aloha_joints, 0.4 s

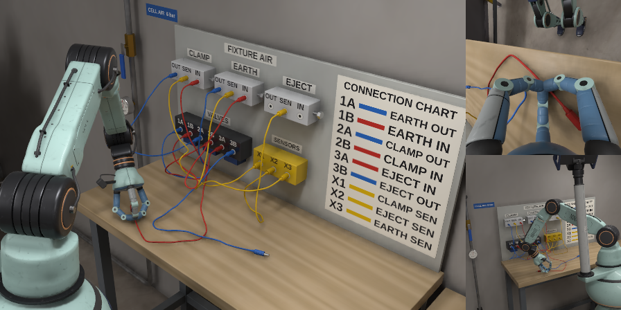R joints -39 53 90 -21 67 -11, 338 220 11, -25 -54 -81, 34 73 -59, 0, tips 0 -6 133, 7 3 133, -7 3 133. Torso joints 280. Base. Camera -397 -860 880, 64 61 -46, 69 -72 0
[-0.682, 0.920, 1.567, -0.364, 1.172, -0.186, 0.00, 0.000, -0.006, 0.133, 0.007, 0.003, 0.133, -0.007, 0.003, 0.133, 0.280, 0.000, 0.000, 0.000]

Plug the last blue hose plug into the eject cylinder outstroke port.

[-0.679, 0.925, 1.573, -0.367, 1.158, -0.185, 0.18, 0.000, -0.022, 0.133, 0.019, 0.012, 0.133, -0.019, 0.011, 0.132, 0.280, 0.000, 0.000, 0.000]
